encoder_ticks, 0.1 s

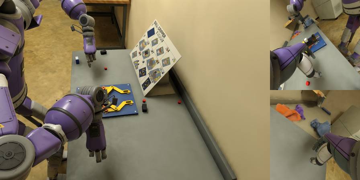R joints 72 72 -74 130 48 -113 144, 341 -361 929, -1 0 -100, 2 -100 0, 28, tips 15 25 124, 24 68 125, 6 69 125, -10 40 66. L joints 129 78 -138 126 -70 38 122, 315 208 926, 0 -1 -100, -8 100 -1, 35, tips 15 -12 124, 15 -81 125, 6 -44 75, -10 -40 66. Torso joints 475. Base. Camera 343 -684 1575, 21 68 -70, 97 -20 10
2871,2870,1210,3526,2589,765,3684,28,15,25,124,24,68,125,6,69,125,-10,40,66,3518,2938,483,3486,1254,2478,3431,35,15,-12,124,15,-81,125,6,-44,75,-10,-40,66,475,0,0,2048

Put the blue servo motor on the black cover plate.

2868,2867,1207,3521,2586,767,3683,28,14,25,124,24,67,125,6,69,125,-10,40,65,3512,3102,505,3487,1238,2591,3343,35,15,-12,124,15,-81,125,6,-44,74,-10,-40,66,477,0,0,2048
